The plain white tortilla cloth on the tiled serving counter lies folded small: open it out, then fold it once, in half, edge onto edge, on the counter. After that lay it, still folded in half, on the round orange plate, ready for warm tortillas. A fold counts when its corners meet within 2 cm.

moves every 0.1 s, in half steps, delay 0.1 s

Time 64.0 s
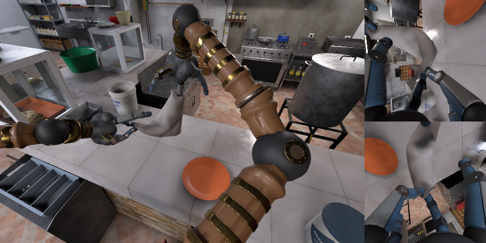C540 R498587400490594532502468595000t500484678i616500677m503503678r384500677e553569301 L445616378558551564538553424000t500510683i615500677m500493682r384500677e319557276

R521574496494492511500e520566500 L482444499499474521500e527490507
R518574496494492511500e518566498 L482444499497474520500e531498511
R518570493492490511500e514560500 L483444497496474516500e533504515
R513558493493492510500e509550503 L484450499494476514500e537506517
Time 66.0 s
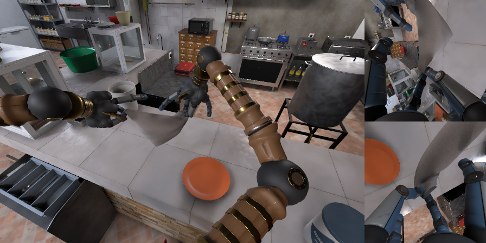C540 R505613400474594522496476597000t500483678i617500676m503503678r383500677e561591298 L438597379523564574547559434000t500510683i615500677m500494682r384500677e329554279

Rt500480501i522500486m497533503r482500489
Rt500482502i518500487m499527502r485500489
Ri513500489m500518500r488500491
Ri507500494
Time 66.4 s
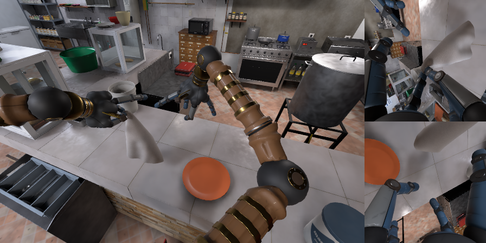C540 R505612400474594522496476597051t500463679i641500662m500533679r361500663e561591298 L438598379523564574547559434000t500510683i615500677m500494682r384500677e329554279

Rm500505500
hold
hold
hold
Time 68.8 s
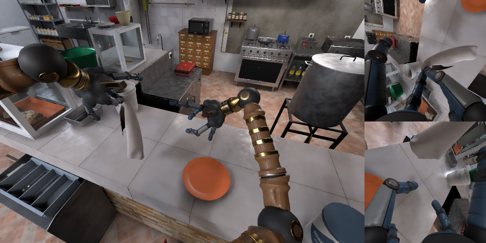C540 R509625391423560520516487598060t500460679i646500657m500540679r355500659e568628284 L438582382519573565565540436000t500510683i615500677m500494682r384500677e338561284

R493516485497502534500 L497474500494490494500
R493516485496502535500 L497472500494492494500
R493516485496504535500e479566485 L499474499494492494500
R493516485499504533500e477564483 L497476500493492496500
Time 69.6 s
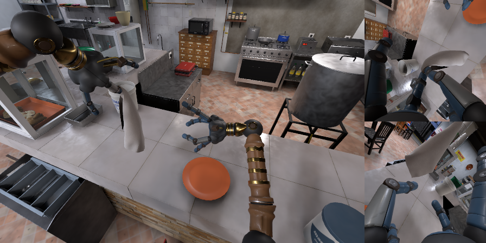C540 R506631387405521522522500597060t500460679i646500657m500540679r355500659e560657275 L437573384517579559575528441000t500510683i615500677m500494682r384500677e347557284

R497496497500500500500
hold
hold
hold
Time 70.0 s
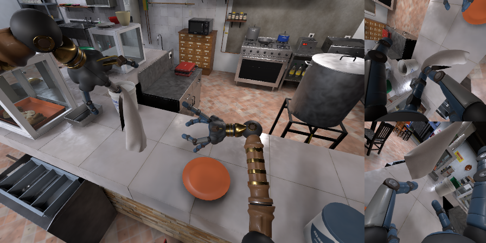C540 R506631387405520522522500597060t500460679i646500657m500540679r355500659e560657275 L437573384517579559575528441000t500510683i615500677m500494682r384500677e347557284

hold
L497496494
hold
hold
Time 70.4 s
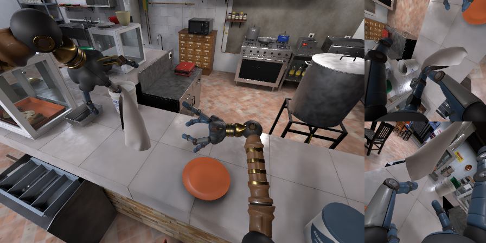C540 R506631387405521522522500597060t500460679i646500657m500540679r355500659e560657275 L437572383517579559575528441000t500510683i615500677m500494682r384500677e347557284

L497498494
hold
hold
hold
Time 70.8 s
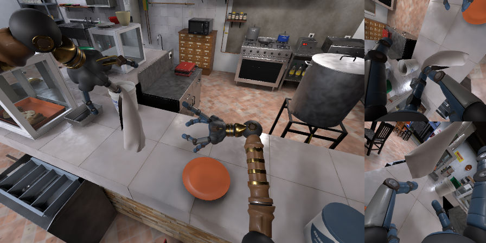C540 R506631387405521522522500597060t500460679i646500657m500540679r355500659e560657275 L437572383517579559575528441000t500510683i615500677m500494682r384500677e346557284

hold
hold
hold
hold
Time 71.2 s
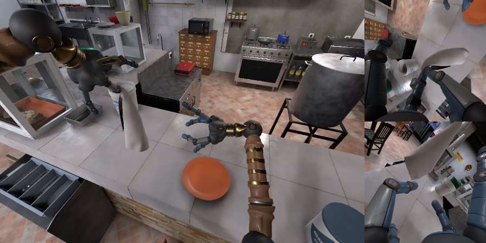C540 R506631387405521522522500597060t500460679i646500657m500540679r355500659e560656275 L437572383517579559575528441000t500510683i615500677m500494682r384500677e346557284

hold
hold
hold
hold
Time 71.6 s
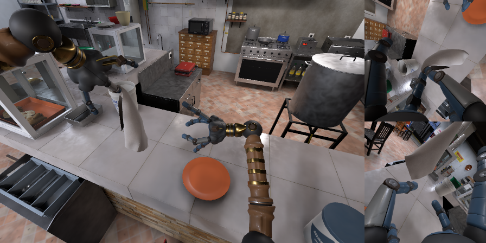C540 R506631387405521522522500597060t500460679i646500657m500540679r355500659e560656275 L437572383517579559575528441000t500510683i615500677m500494682r384500677e346557284

hold
hold
hold
hold
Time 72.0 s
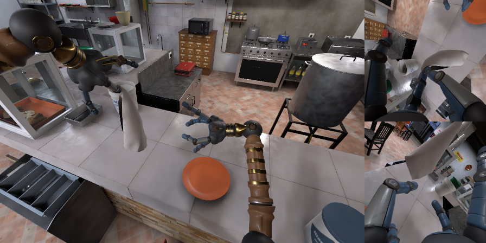C540 R506631387405521522522500597060t500460679i646500657m500540679r355500659e560656275 L437572383517579559575528441000t500510683i615500677m500494682r384500677e346557284

hold
hold
hold
hold
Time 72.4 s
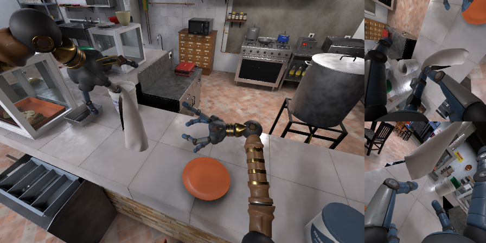C540 R506631387405521522522500597060t500460679i646500657m500540679r355500659e560657275 L437572383517579559575528441000t500510683i615500677m500494682r384500677e346557284

hold
hold
hold
hold
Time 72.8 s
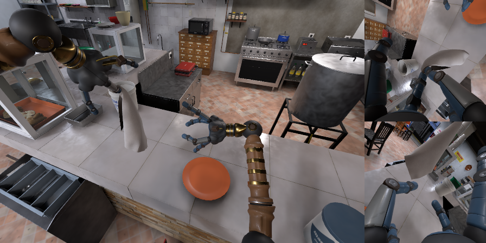C540 R506631387405521522522500597060t500460679i646500657m500540679r355500659e560657275 L437572383517579559575528441000t500510683i615500677m500494682r384500677e346557284

hold
hold
hold
hold
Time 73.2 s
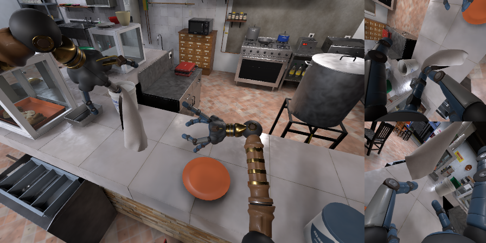C540 R506631387405521522522500597060t500460679i646500657m500540679r355500659e560657275 L437572383517579559575528441000t500510683i615500677m500494682r384500677e346557284

hold
hold
hold
hold
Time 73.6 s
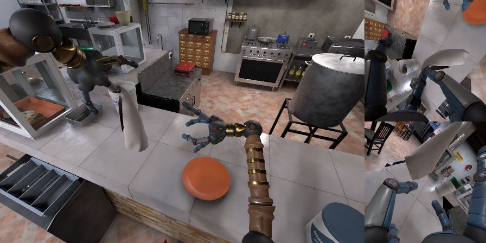C540 R506631387405521522522500597060t500460679i646500657m500540679r355500659e560657275 L437572383517579559575528441000t500510683i615500677m500494682r384500677e346557284

hold
hold
hold
hold
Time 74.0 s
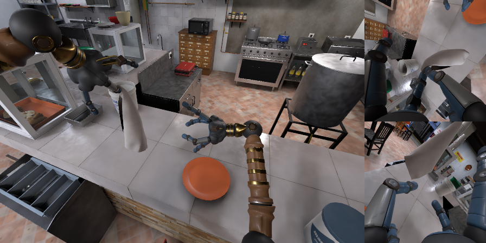C540 R506631387405521522522500597060t500460679i646500657m500540679r355500659e560656275 L437572383517579559575528441000t500510683i615500677m500494682r384500677e346557284

hold
hold
hold
hold
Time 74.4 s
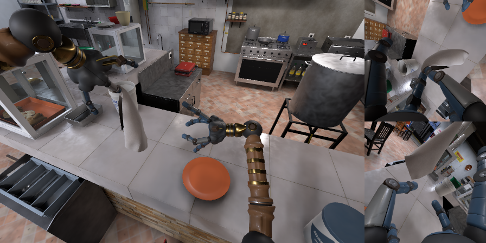C540 R506631387405521522522500597060t500460679i646500657m500540679r355500659e560657275 L437572383517579559575528441000t500510683i615500677m500494682r384500677e346557284

hold
hold
R486494483500496500500t500505500m500496500 L490496496500490500500
R469492466500492503500m500495500 L482494496500482500500e517506505
R454488450501488504500t500506500 L479492496501480499500e518516510
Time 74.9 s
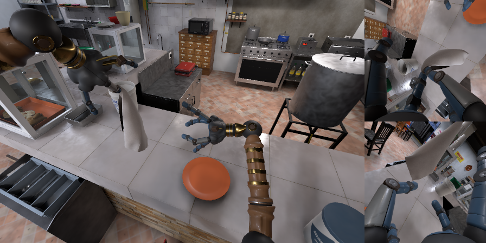C540 R505631386404521521521500598059t500461679i646500657m500539679r355500659e560657275 L436572384515579559577528443000t500510683i615500677m499494682r384500677e347556284

R443486438501484504500t500504500m500495500 L479494496500478500500e520510505
R436484434500482506500t500504499i499500501m500496499r499500499 L477492495500476500500
R434484433501482507500t500501500i501500500m500498500 L477490495500476500500
R430486437501484507500m500499500e483530492 L477492497501478501500
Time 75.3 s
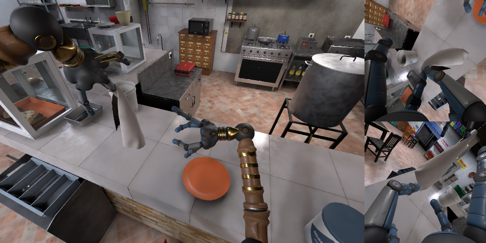C540 R491627371402516509509500600045t500468679i646500658m500533678r355500659e556665271 L431571383504579561587527459000t500510683i615500677m499494682r384500677e349556284

R424490443500488506500r498500498e483528492 L477492497501478501500
R418494453500494506500i499500501e477532495 L477492497500476500500
R411496463500498506500e473536496 L476492496500476500500
R409498467500500506500e470536496 L476492496501478501500
